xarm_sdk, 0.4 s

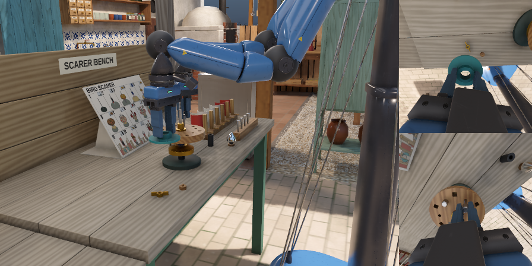R 563 25 169, 0 0 -100, -77 -64 0, 15. L 530 369 205, 0 0 -100, -42 -91 0, 40. Base. Camera 241 1270 464, 20 -94 -27, -98 -20 -2
right.set_servo_cartesian([563.4, 25.4, 169.1, -179.8, 0.0, -50.3])
right.set_gripper_position(131)
left.set_servo_cartesian([530.0, 369.4, 205.4, 179.9, 0.0, -25.1])
left.set_gripper_position(361)
base.move(0.0, 0.0, 0.0)

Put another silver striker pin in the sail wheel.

right.set_servo_cartesian([563.3, 24.6, 159.2, -179.8, 0.0, -50.3])
right.set_gripper_position(68)
left.set_servo_cartesian([529.8, 369.3, 205.7, 179.9, -0.1, -25.1])
left.set_gripper_position(266)
base.move(-0.1, -0.1, 0.0)
